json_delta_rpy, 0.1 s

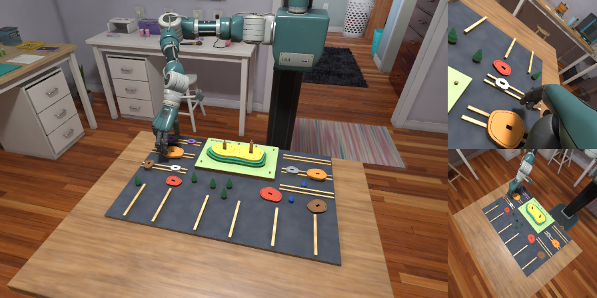R 503 -399 60, 0 0 -100, 98 -19 0, 77, tips 15 1 124, 23 93 126, 6 93 125, -10 40 66, -22 39 60. Camera 1282 -30 667, -78 -17 -60, -21 98 0

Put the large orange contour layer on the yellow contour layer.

{"arm": {"position": {"x": -0.2, "y": -0.3, "z": -7.6}}}
